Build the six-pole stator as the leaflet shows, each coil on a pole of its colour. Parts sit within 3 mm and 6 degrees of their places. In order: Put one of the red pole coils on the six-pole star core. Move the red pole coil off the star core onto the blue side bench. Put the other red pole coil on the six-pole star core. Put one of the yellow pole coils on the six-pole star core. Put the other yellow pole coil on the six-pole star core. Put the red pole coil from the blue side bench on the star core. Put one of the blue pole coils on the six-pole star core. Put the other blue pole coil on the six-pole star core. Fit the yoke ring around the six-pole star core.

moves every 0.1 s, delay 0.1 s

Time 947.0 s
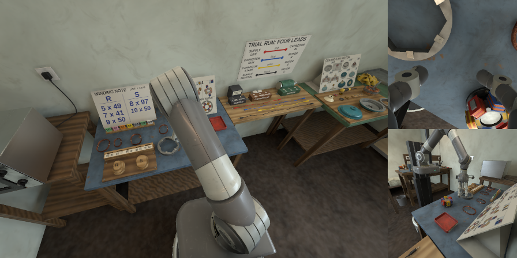C549 R478691400504600501557497582067t500454676i530623659m500544678r470623659e488554329

R455503490499494501500t500489500i500503497m500510500
R460505491499494501500t500496500m500503500
R473507494500496502500t500489500m500511500
R487508496t500483500m500516500
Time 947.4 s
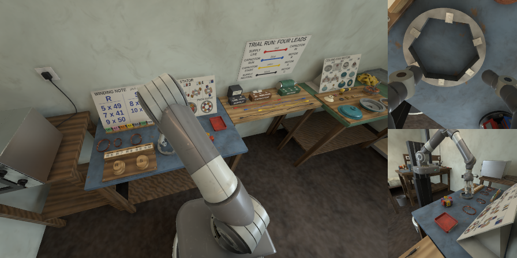C549 R459693396502600501549499587082t500446676i530622659m500552678r470623659e481556326

R497505498t500478500m500524500
R499501500t500473500m500527500
Rt500481500m500520499
Rt500488500
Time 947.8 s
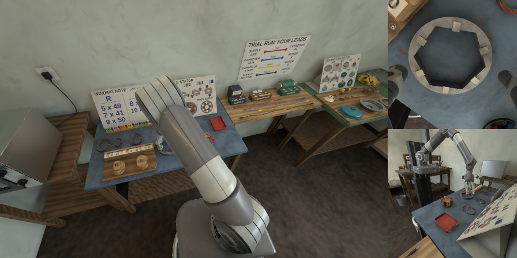C549 R457694395501600501549499587135t500422677i530622659m500580679r470623658e480558326

Rt500495499
Rt500495499i500500499r500499501
Rt500495499i500493505m500502500r500491507
Rt500494500i500481513m500504500r500478515
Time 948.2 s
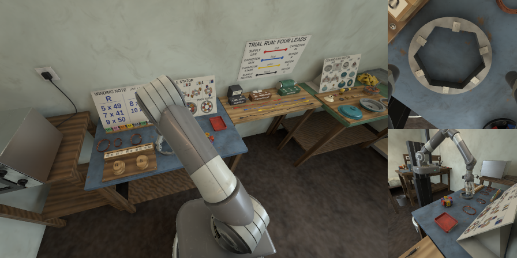C549 R457694395501600501549499587149t500414676i530620661m500586678r470623659e480558326

Rt500495500i500475514m500504500r500471517
Ri500481509m500503500r500476512
Rr500486506
Ri500496501
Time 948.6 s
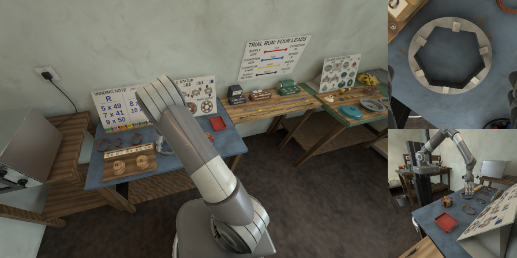C549 R457694395501600501549499587152t500408676i530592678m500591678r470592677e480558326

hold
hold
R500503500
R500507499
R501515499
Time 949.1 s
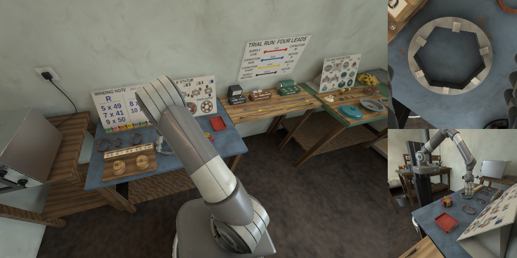C549 R457696395501600501549499587152t500407676i530591678m500591678r470591678e479558327

R501523499
R501525499
R501522500t500502500i500498500m500498500r500498500
R501516500t500503501m500498501r500497501
